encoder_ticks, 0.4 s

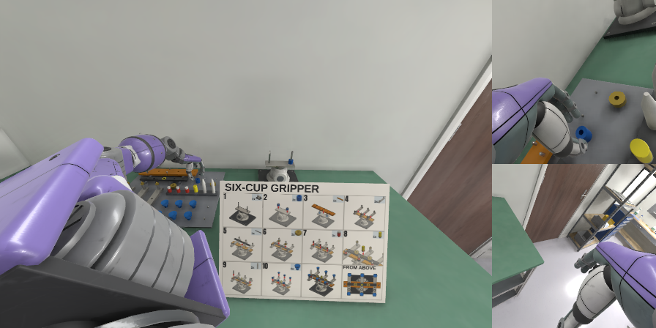R joints 24 133 37 110 119 -71 43, 422 -224 475, 0 0 -100, 100 0 0, 96, tips 15 -12 123, 21 106 124, 4 106 125, -13 107 122. L joints 138 114 -124 55 116 -42 -43, 208 773 50, 2 1 -100, -88 -47 -3, 35, tips 15 -22 125, 23 -72 125, 7 -72 125, -10 -40 66. Torso joints 433. Base. Head 63 32. Camera 126 80 518, 39 76 -52, 89 -45 0
2326,3565,2469,3304,3397,1242,2534,96,15,-12,123,21,106,124,4,106,125,-13,107,122,3622,3341,634,2671,3372,1570,1560,35,15,-22,125,23,-72,125,7,-72,125,-10,-40,66,433,0,0,2048,2766,2407

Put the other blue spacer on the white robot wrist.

2326,3565,2469,3304,3397,1242,2534,96,15,-12,123,21,106,124,4,106,125,-13,107,122,3683,3335,559,2641,3394,1588,1529,35,15,-22,125,23,-71,125,7,-72,125,-10,-40,66,433,0,0,2048,2764,2407
